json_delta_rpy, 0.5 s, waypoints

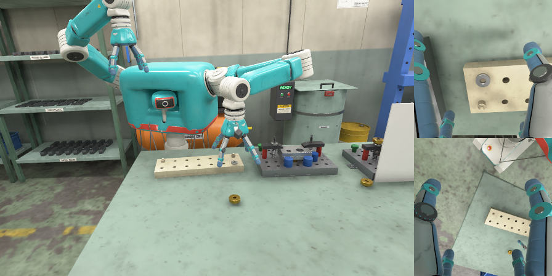R 352 40 320, 0 0 -100, 0 100 0, 126, tips 0 -73 123, 72 0 123, 0 72 123, -72 0 123. L 365 415 51, 0 0 -100, 92 -40 0, 126, tips 0 71 124, 89 0 115, 0 -71 124, -89 0 114. Base. Camera 1062 601 395, -87 -35 -36, -36 93 -4

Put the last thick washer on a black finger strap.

{"right": {"position": {"x": 0.1, "y": 0.0, "z": 0.0}}, "left": {"position": {"x": -0.2, "y": -0.3, "z": -1.8}, "rotation": {"roll": 0.0, "pitch": 0.0, "yaw": -0.5}, "grip": 0.84, "thumb": {"thumb_x": 0.0, "thumb_y": -12.9, "thumb_z": -0.5}, "index": {"index_x": 8.0, "index_y": 0.0, "index_z": -6.0}, "middle": {"middle_x": 0.0, "middle_y": 10.2, "middle_z": -1.3}, "ring": {"ring_x": -7.9, "ring_y": 0.0, "ring_z": -6.4}}, "base": {"forward": 0.1, "left": 0.0, "turn_left": 0.0}}
